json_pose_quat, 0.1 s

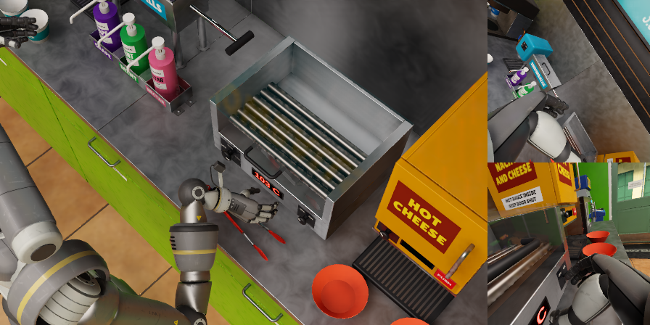R 613 -246 997, 79 -3 -61, 0 -100 5, 49, tips 13 8 105, 18 70 105, 4 70 105, -11 70 102, -23 72 92. L 346 146 1528, 65 -75 -9, -66 -63 41, 81, tips 13 10 103, 18 -89 104, 3 -89 105, -11 -90 102, -24 -88 86. Camera 70 -737 2446, 35 36 -87, 70 -71 -1
{"right": {"position": [0.613, -0.246, 0.997], "rotation": [0.022, 0.899, 0.010, 0.438], "gripper": 0.049, "thumb": [0.013, 0.008, 0.105], "index": [0.018, 0.070, 0.105], "middle": [0.004, 0.070, 0.105], "ring": [-0.011, 0.070, 0.102], "little": [-0.023, 0.072, 0.092]}, "left": {"position": [0.346, 0.146, 1.528], "rotation": [0.402, 0.722, -0.157, 0.541], "gripper": 0.081, "thumb": [0.013, 0.010, 0.103], "index": [0.018, -0.089, 0.104], "middle": [0.003, -0.089, 0.105], "ring": [-0.011, -0.090, 0.102], "little": [-0.024, -0.088, 0.086]}}

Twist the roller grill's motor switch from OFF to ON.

{"right": {"position": [0.614, -0.274, 0.994], "rotation": [0.094, 0.893, 0.045, 0.437], "ring": [-0.010, 0.071, 0.102], "little": [-0.024, 0.072, 0.092]}}
